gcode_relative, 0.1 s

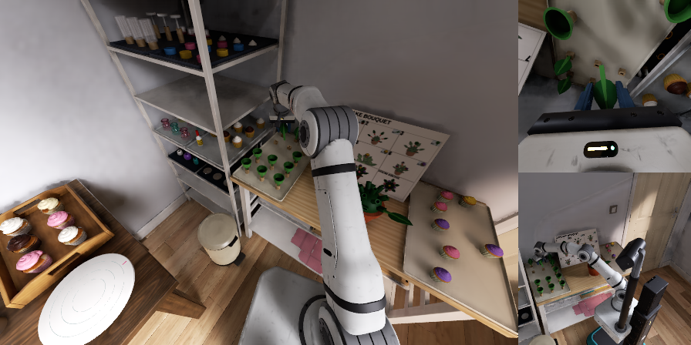R 731 315 158, 36 -7 -93, -14 98 -13, 41. Base. Camera -2 177 641, 64 23 -74, 34 -94 0

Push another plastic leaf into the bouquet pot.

G91 G1 X-20.1 Y-14.7 Z6.2 A-2.5 B2.9 C5.1 S30.9
